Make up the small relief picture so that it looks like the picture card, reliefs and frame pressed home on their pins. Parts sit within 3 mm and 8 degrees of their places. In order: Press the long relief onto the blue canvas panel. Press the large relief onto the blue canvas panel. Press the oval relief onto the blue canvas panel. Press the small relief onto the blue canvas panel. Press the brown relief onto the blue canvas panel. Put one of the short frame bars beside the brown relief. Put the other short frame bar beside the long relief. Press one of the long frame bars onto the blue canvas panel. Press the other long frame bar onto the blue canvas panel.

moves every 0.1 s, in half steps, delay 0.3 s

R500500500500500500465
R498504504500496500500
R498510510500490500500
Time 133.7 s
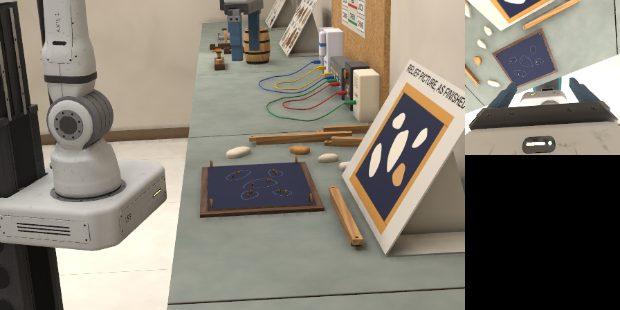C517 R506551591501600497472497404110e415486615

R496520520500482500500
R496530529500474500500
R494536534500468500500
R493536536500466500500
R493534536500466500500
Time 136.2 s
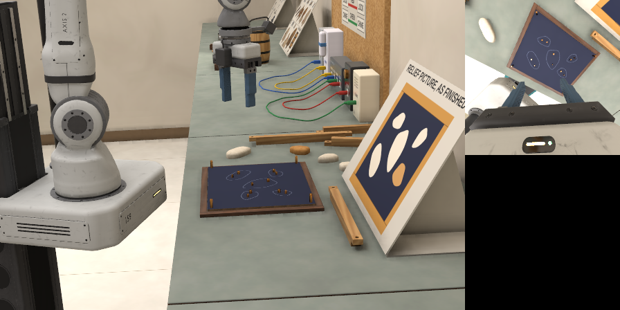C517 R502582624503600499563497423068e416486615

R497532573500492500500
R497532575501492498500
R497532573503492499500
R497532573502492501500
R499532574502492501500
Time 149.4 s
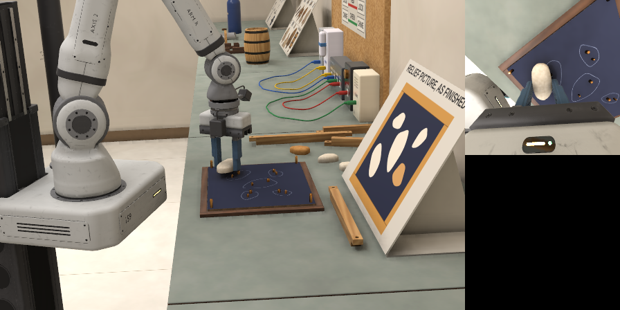C517 R495623634503600501588497452038e442490621

R509502495498504499500
R503500499500502500500
hold
hold
hold
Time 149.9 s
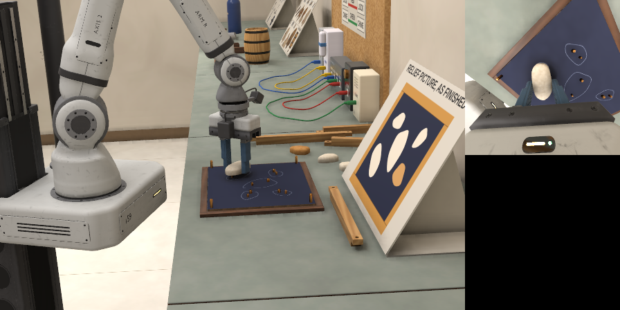C517 R499624632503600500584497446038e445490621

R502500501
R502500501500502500500
R502502501
hold
R500502500
hold
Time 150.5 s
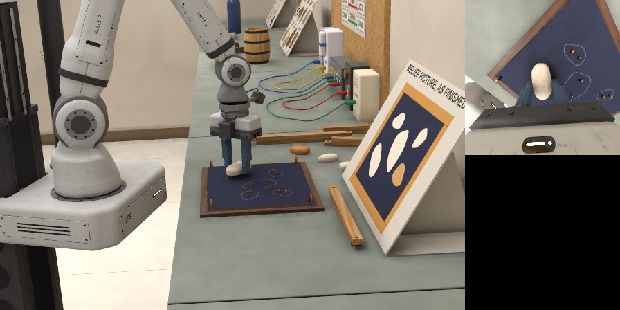C517 R499624632503600500583497445038e445491621

hold
R500502500
hold
R500502500
R500502500
hold
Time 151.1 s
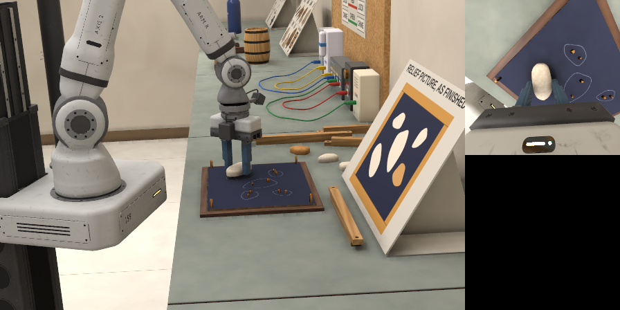C517 R499624632503600500583497445038e446491621

R500504500
hold
R500500500
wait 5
R500500500500500500495
hold
R500500500500498500500
R500502500
hold
R499504502
hold
